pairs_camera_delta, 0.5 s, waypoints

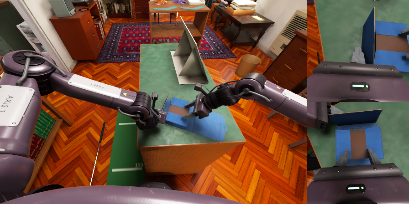R 163 47 613, -53 36 77, 36 -73 58, 60. L 25 49 647, 23 -8 97, 94 27 -20, 0. Base. Camera 548, -1 -63 -77

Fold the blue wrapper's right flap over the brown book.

R: position x=+0 y=+4 z=+5 rotation rx=-0.1 ry=+0.2 rz=-0.3 | L: position x=+11 y=-7 z=-18 rotation rx=-0.3 ry=+0.2 rz=+0.1 grip=+1 | base forward=+0 left=+0 turn_left=+0.0
